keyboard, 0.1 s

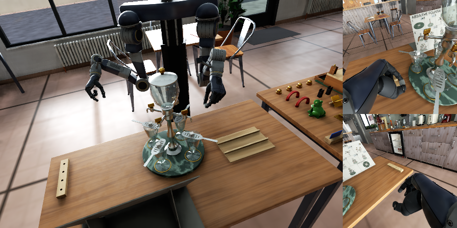R -462 586 972, 50 71 -50, -70 -1 -71, 16, tips 15 25 124, 15 69 126, 6 43 74, -10 40 66, -22 39 59. L 111 576 811, -44 89 -14, -29 0 96, 4, tips 15 -33 124, 16 -59 125, 7 -44 65, -10 -43 57, -22 -41 52. Base. Camera 765, -6 61 79, 99 10 0

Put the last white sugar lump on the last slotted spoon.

R> x1 L> a18 s4 q1 x4
